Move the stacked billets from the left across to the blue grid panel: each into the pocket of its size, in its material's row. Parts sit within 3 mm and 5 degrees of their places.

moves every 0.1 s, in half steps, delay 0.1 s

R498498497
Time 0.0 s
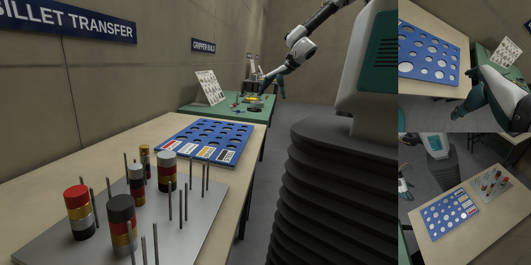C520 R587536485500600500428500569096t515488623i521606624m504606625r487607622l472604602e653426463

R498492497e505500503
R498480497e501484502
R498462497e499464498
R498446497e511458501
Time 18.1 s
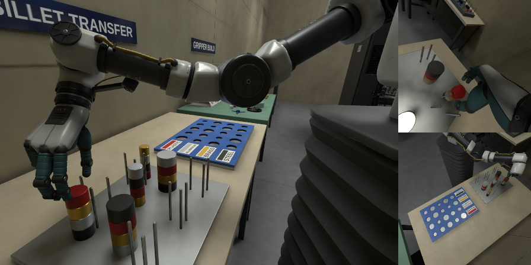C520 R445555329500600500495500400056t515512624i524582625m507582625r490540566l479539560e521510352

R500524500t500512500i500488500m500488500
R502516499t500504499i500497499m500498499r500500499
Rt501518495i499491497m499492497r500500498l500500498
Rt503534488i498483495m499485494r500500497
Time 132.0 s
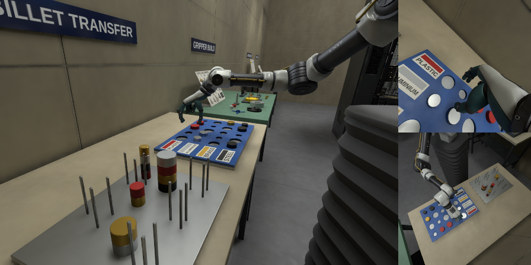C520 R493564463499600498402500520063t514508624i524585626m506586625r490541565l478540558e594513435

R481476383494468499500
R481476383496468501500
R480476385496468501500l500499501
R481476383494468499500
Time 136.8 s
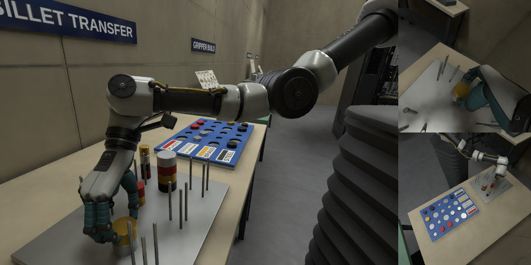C520 R468573322518598492460500408038t515521624i524574625m506573625r490540563l479539557e544515352

Rl501501497
R502496499m500477492r500500497
R504478505t505541483i498475493m500478492l500500498
R504458518t505539485i498477494m500480493r500501497l500500498
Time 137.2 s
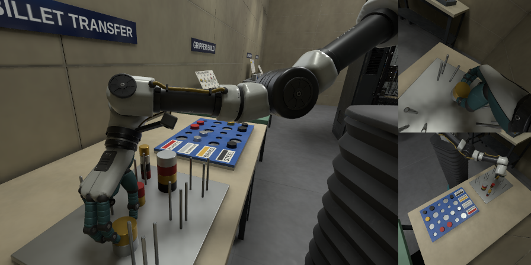C520 R468573322518598492461500408037t514521624i523574625m505573625r490540560l480540554e544515352

R505434542t504537486i498478494m500481493
R508424568t504535488i498479495m500482494
R511424588t503533489i499480495m500483494r499501498l500501499
R513430597t503531490i499481496m500484495
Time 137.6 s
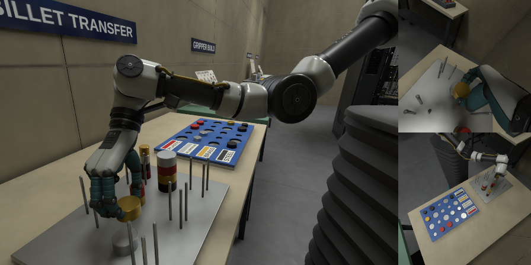C520 R469561332517598493460500408038t515521624i523574626m506573625r491541558l479540552e546519358

R516438600t503530491i498482496r499501499
R520442599t503529491i498483496m500485495r500502499l500501499
R523448599t502528492i498484496m499486495
R524458601t502527492
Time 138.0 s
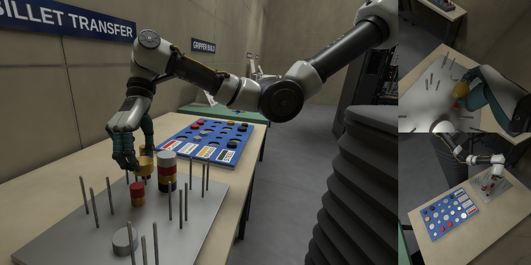C520 R472550352517598492460500408038t515520624i524573626m507573625r490542556l478541551e547521372

R528474606t503528492
R532488608t503529491m500485495
R538498608t504532490i497482495m500484495
R539504607t504533489
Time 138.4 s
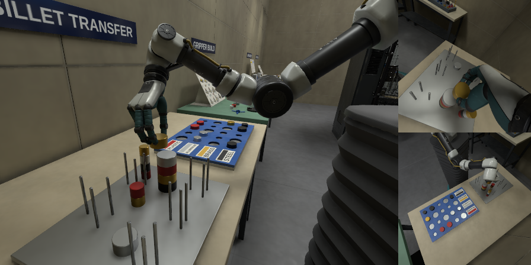C520 R478546373518598492460500408038t514520624i525573626m506573625r490543556l478541551e551522389

R542514604
R545522602
R547528598
R549528597
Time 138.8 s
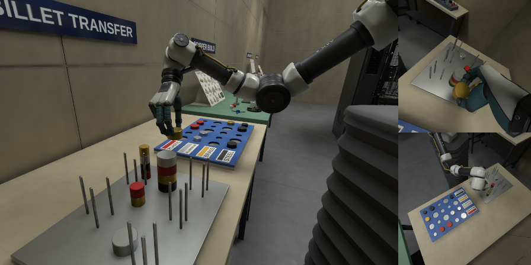C520 R486551395518598492460500408038t514520624i524573626m507573625r490543556l478541551e560522406

R553528599
R557528598
R560528595
R561528592
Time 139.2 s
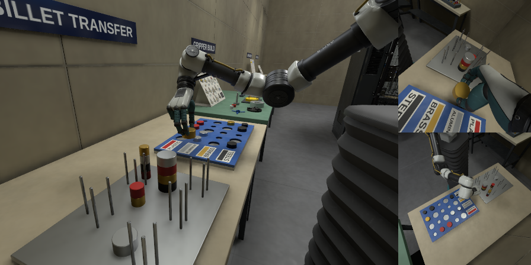C520 R496557414518598492460500408038t514520624i524573626m507573625r490543556l478541551e571519420

R562528591
R565530589
R569532586
R566534580
